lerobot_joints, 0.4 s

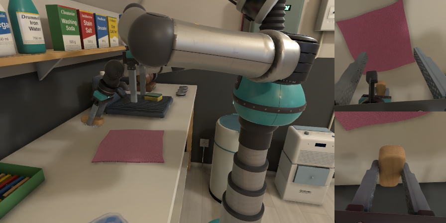R joints 80 5 -85 57 55 -72 65, 604 16 86, 48 -1 -88, 13 99 6, 35. L joints 97 32 -80 101 -82 102 -110, 394 71 218, 0 0 -100, 0 100 0, 80. Torso joints 288. Camera 190 658 391, 17 -92 -35, -98 -19 1
{"right_j1.pos": 79.6, "right_j2.pos": 4.8, "right_j3.pos": -84.5, "right_j4.pos": 57.2, "right_j5.pos": 54.9, "right_j6.pos": -71.9, "right_j7.pos": 64.6, "right_grip.pos": 44, "left_j1.pos": 96.8, "left_j2.pos": 31.7, "left_j3.pos": -80.1, "left_j4.pos": 100.7, "left_j5.pos": -81.5, "left_j6.pos": 102.0, "left_j7.pos": -109.7, "left_grip.pos": 100, "t1.pos": 288.0}

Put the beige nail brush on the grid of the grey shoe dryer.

{"right_j1.pos": 78.8, "right_j2.pos": 14.5, "right_j3.pos": -83.8, "right_j4.pos": 69.4, "right_j5.pos": 55.4, "right_j6.pos": -72.1, "right_j7.pos": 62.1, "right_grip.pos": 33, "left_j1.pos": 96.9, "left_j2.pos": 31.6, "left_j3.pos": -80.1, "left_j4.pos": 100.7, "left_j5.pos": -81.5, "left_j6.pos": 102.1, "left_j7.pos": -109.6, "left_grip.pos": 100, "t1.pos": 287.9}
